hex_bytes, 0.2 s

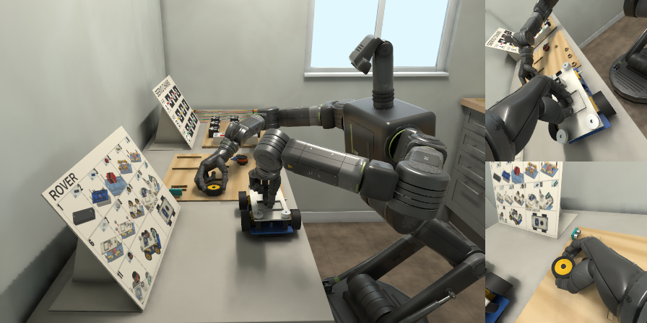R -95 521 1065, 13 71 -69, -98 0 -18, 48, tips 15 15 124, 24 78 125, 6 79 125, -10 40 61, -21 40 56. L 73 470 864, 0 100 1, 7 1 -100, 5, tips 15 -37 124, 24 -56 125, 6 -57 125, -10 -40 66, -21 -39 59. Base. Camera 551, 0 38 93, 100 0 0

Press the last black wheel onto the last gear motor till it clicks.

82F7FD7DB800800800A6A8008008008008008008008008008018007F07FE7FD7F3800800800800800800EBB800800800800800800800800800800800800800800800800800800
